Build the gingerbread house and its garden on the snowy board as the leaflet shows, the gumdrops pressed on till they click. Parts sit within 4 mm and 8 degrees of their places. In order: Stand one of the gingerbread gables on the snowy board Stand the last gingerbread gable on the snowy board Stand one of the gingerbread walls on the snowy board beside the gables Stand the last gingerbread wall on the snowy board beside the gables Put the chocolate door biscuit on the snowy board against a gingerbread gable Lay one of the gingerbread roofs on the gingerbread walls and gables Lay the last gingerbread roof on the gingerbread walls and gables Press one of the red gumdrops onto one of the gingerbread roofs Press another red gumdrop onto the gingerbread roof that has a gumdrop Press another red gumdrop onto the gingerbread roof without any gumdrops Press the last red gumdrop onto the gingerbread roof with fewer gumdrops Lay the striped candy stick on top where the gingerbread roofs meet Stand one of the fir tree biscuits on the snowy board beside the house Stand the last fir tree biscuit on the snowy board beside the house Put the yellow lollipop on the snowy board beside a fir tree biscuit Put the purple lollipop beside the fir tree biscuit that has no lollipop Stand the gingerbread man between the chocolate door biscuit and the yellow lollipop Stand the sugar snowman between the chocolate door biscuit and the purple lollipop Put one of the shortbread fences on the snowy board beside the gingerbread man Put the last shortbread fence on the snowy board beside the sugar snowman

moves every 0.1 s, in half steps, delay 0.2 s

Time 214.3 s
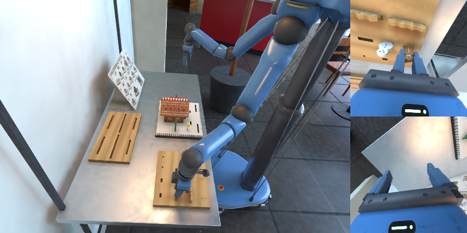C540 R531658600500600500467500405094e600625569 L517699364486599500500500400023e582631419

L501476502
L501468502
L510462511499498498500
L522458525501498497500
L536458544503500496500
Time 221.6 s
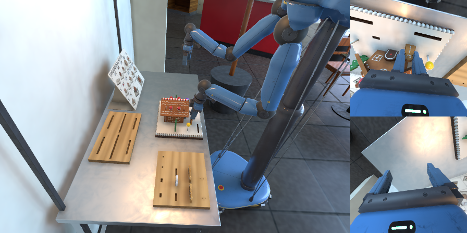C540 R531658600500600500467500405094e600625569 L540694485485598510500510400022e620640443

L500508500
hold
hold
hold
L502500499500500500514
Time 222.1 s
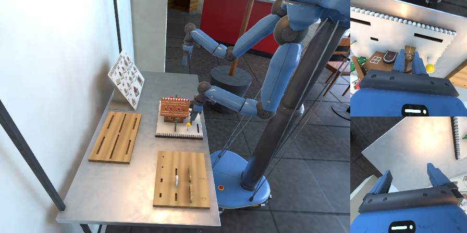C540 R531658600500600500467500405094e600625569 L540696485485598510500510400022e620640443

L502500499500500500513
L500500500
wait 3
L502494499
L504486498
L504476498
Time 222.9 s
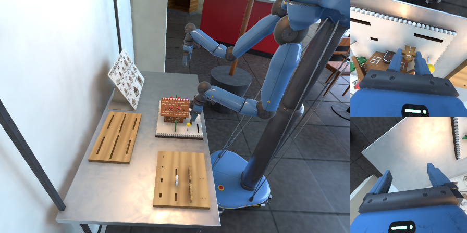C540 R531658600500600500467500405094e600625569 L540696485485598510500510400035e620640443

L504462495
L511458486501500497500
L516464469499500494500
L518474448498502492509
L518480425499504489500
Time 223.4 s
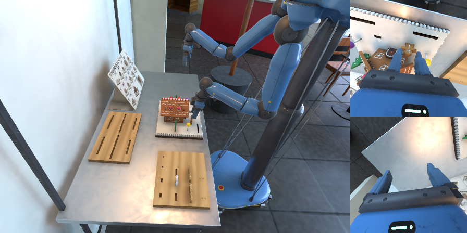C540 R531658600500600500467500405094e600625569 L541688484486598510500510401035e621640443

L512484410501502488500
L504488403500500491500
L491492401498498496500
L478494401497496499500
L471496400497496499500
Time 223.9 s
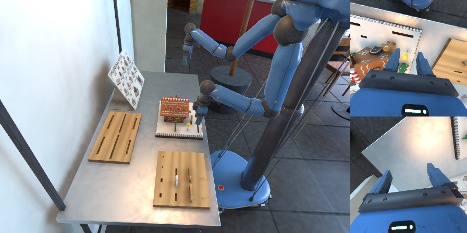C540 R531658600500600500467500405094e600625570 L544683463494599510499510401044e625639446

L469498401496496502500
L471500400495496503500
L470500399493496504500
L470500399493496504500
L471502400495498503500
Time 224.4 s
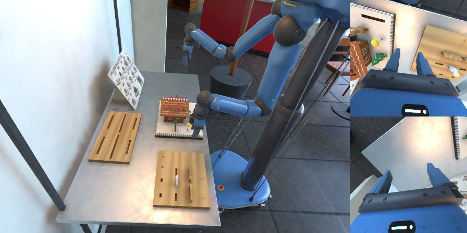C540 R531658600500600500467500405094e600625570 L537682436494599509503509400044e617640449

L468504399495500503500
L468506399493502504500
L468508399493502504500
L469508401493502504500
L471510405496502505500
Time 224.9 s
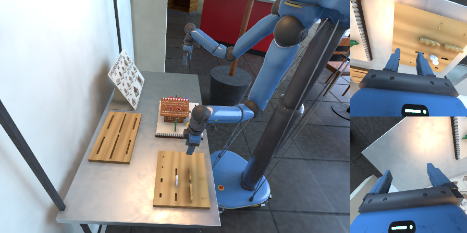C540 R531658600500600500467500405094e600625570 L529683408491599505503505400044e603640443

L472514411496504505500
L476518427
L482526448495502503500
L487526471
L493522490
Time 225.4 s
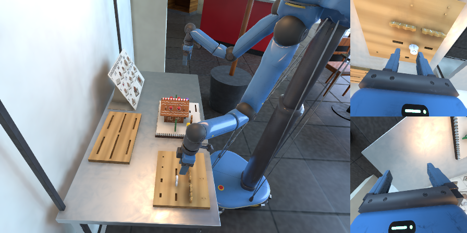C540 R531658600500600500467500405094e600625570 L521687384488599502501502400044e591637431

L497514499
hold
L500502500
hold
hold
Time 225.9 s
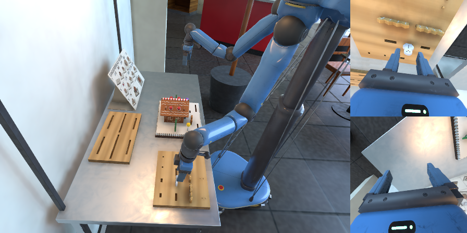C540 R531658600500600500467500405094e600625569 L519692380487599500500500400044e589636430

hold
L496506500501500502500
L494516501
L494528501
L494534501
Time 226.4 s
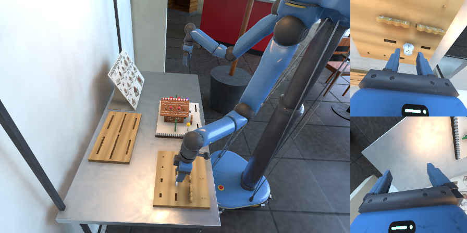C540 R531658600500600500467500405094e600625569 L518693380486599500500500400044e589636430

L496530500
L497520499
hold
L500502500
L500500500500500500460
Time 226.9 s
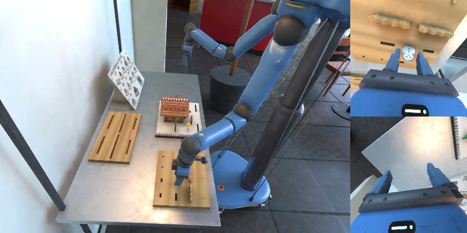C540 R531658600500600500467500405094e600625569 L517700380486599500500500400044e588635429

L500500500500500500460
L500498500500500500460
hold
L500500500500500500460
hold
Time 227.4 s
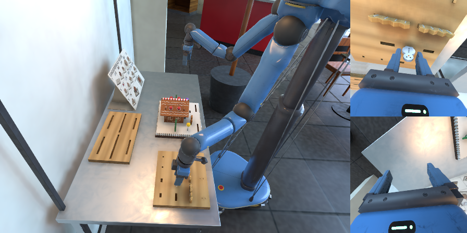C540 R531658600500600500467500405094e600625570 L517700380486599500500500400033e588635429

L502498499
L502492499
L500482500
L501474502
L503466505
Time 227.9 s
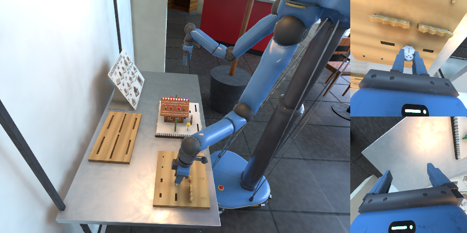C540 R531658600500600500467500405094e600625570 L517699380486599500500500400025e588635429

L507464521502500495500
L513466543503502489500
L523470565502502486500
L527474583500502482500
L530480593500500482500
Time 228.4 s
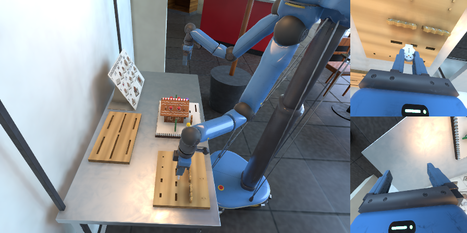C540 R531658600500600500467500405094e600625569 L519690387491600501499501400025e589636431

L532482596497500486500
L532486596495500491500
L530490597495500496500
L530490597495502498500
L530490597494502501500
